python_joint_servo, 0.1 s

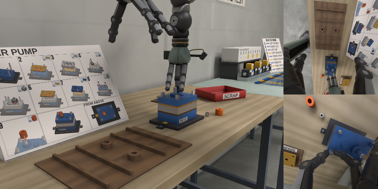R joints 91 12 -122 95 -58 -2 57, 476 -46 112, 0 0 -100, -43 90 0, 8, tips 0 -12 144, 23 105 127, 0 14 145, -23 105 126. L joints 112 54 -113 127 -78 7 -19, 426 254 292, 0 0 -100, 100 0 0, 126, tips 0 76 145, 23 -103 129, 0 -74 147, -23 -103 129. Torso joints 928. Base. Camera -32 737 287, 65 -73 -21, -75 -66 -1
right.servo_j([1.594, 0.207, -2.133, 1.662, -1.008, -0.031, 1.001])
right.gripper.move(0.008)
right.move_thumb(0.000, -0.012, 0.144)
right.move_index(0.023, 0.105, 0.127)
right.move_middle(0.000, 0.014, 0.145)
right.move_ring(-0.023, 0.105, 0.126)
left.servo_j([1.948, 0.935, -1.967, 2.212, -1.367, 0.120, -0.329])
left.gripper.move(0.126)
left.move_thumb(0.000, 0.076, 0.145)
left.move_index(0.023, -0.103, 0.129)
left.move_middle(0.000, -0.074, 0.147)
left.move_ring(-0.023, -0.103, 0.129)
torso.move(0.928)
base.move(0.000, 0.000, 0.000)

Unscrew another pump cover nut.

right.servo_j([1.661, 0.164, -2.223, 1.673, -0.925, 0.026, 0.568])
right.gripper.move(0.000)
right.move_thumb(0.000, -0.007, 0.142)
right.move_index(0.023, 0.106, 0.126)
right.move_middle(0.000, 0.006, 0.141)
right.move_ring(-0.023, 0.106, 0.126)
left.servo_j([1.953, 0.936, -1.964, 2.214, -1.371, 0.126, -0.329])
left.move_ring(-0.023, -0.102, 0.129)
torso.move(0.925)
